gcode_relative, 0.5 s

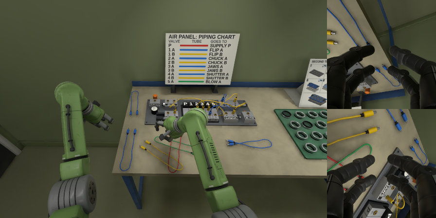R 571 4 126, 43 44 -79, 56 56 61, 18, tips 18 -17 146, 18 17 146, -18 16 147, -18 -17 147. L 584 278 159, 28 -13 -95, 42 91 0, 21, tips 18 19 147, 18 -18 147, -18 -19 147, -18 18 147. Base. Head 0 46. Camera 114 1 741, 70 0 -72, 0 -100 0

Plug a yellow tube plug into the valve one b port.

T1 G91 G1 X1.5 Y17.3 Z-11.5 A12.2 B7.1 C-10.7 S18.7
T2 G91 G1 X0.0 Y0.0 Z0.0 A0.0 B0.0 C0.0 S21.6
